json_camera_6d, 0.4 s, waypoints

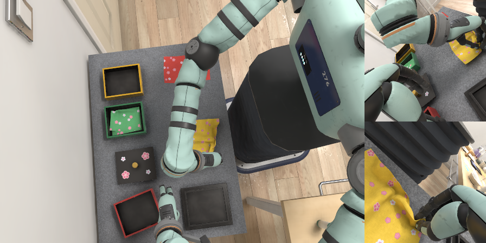R 88 123 890, 2 21 98, 100 -1 -2, 0, tips 12 37 102, 18 45 105, 3 45 104. L -31 226 768, 2 21 98, 27 94 -21, 52, tips 12 -7 104, 18 -72 105, 3 -72 105. Base. Camera 918, -2 -21 -98
{"right": {"position": [0.088, 0.123, 0.890], "rotation": [-0.011, -0.977, 0.212, 1.000, -0.015, -0.017], "gripper": 0.000, "thumb": [0.012, 0.037, 0.102], "index": [0.018, 0.045, 0.105], "middle": [0.003, 0.045, 0.104]}, "left": {"position": [-0.031, 0.226, 0.768], "rotation": [0.964, -0.265, 0.041, 0.267, 0.941, -0.209], "gripper": 0.052, "thumb": [0.012, -0.007, 0.104], "index": [0.018, -0.072, 0.105], "middle": [0.003, -0.072, 0.105]}, "base": [0.000, 0.000, 0.000]}

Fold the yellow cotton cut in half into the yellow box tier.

{"right": {"position": [0.089, 0.124, 0.899], "rotation": [-0.010, -0.977, 0.213, 1.000, -0.014, -0.017], "gripper": 0.000, "thumb": [0.014, 0.042, 0.101], "index": [0.017, 0.039, 0.102], "middle": [0.003, 0.044, 0.103]}, "left": {"position": [-0.031, 0.226, 0.768], "rotation": [0.964, -0.265, 0.041, 0.267, 0.940, -0.210], "gripper": 0.052, "thumb": [0.012, -0.007, 0.104], "index": [0.018, -0.071, 0.105], "middle": [0.003, -0.072, 0.105]}, "base": [0.000, 0.000, 0.000]}
